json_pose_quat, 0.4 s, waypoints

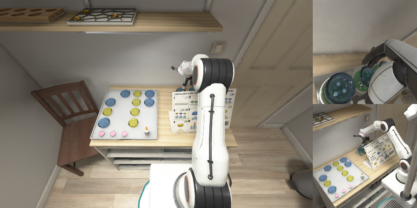R 789 -109 112, 1 0 -100, 71 -70 1, 96, tips 21 7 176, 34 125 178, 9 125 178, -14 57 94, -30 56 85. Base. Head 0 50. Camera 19 156 828, 64 0 -77, 0 -100 0
{"arm": {"position": [0.789, -0.109, 0.112], "rotation": [0.003, 0.923, 0.386, 0.002], "gripper": 0.096, "thumb": [0.021, 0.007, 0.176], "index": [0.034, 0.125, 0.178], "middle": [0.009, 0.125, 0.178], "ring": [-0.014, 0.057, 0.094], "little": [-0.030, 0.056, 0.085]}, "base": [0.000, 0.000, 0.000], "head": [-0.001, 0.881]}

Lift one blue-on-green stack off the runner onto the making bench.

{"arm": {"position": [0.792, -0.171, 0.102], "rotation": [0.000, 0.907, 0.421, 0.001], "thumb": [0.021, 0.008, 0.176], "index": [0.033, 0.125, 0.178], "little": [-0.030, 0.056, 0.084]}}
